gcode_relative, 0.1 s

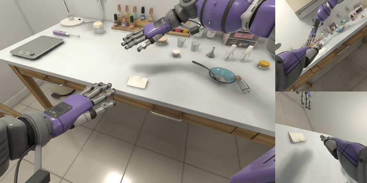R 669 -299 841, 35 6 -94, 20 97 13, 29, tips 56 104 74, 27 143 97, 5 154 102, -17 145 97. L 437 -13 806, 20 -28 -94, -57 75 -34, 28, tips 56 -104 75, 26 -141 100, 5 -153 102, -18 -145 97. Camera 206 -34 1129, 63 -30 -72, -42 -91 0

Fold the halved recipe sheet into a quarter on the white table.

M2
